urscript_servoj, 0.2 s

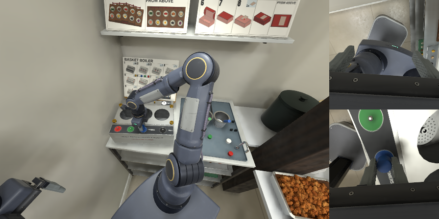R joints 33 22 35 116 -42 54 -2, 393 -255 172, 0 0 -100, 49 -87 0, 27. L joints -42 -12 -4 114 -16 90 60, 251 157 381, 0 0 -100, 34 -94 0, 110. Torso joints 595. Base. Head -47 48. Camera 25 -58 767, 46 -49 -74, -73 -68 0
servoj([0.5692, 0.3832, 0.6138, 2.0194, -0.7260, 0.9446, -0.0293]) # right
rq_move(193) # right
servoj([-0.7301, -0.2016, -0.0668, 1.9854, -0.2873, 1.5760, 1.0408]) # left
rq_move(0) # left
set_torso([0.595])
set_base([0.000, 0.000, 0.0000])
set_head([-0.8195, 0.8394])

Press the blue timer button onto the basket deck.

servoj([0.5709, 0.3859, 0.6093, 2.0249, -0.7315, 0.9365, -0.0275]) # right
rq_move(252) # right
set_base([0.000, 0.000, 0.0002])
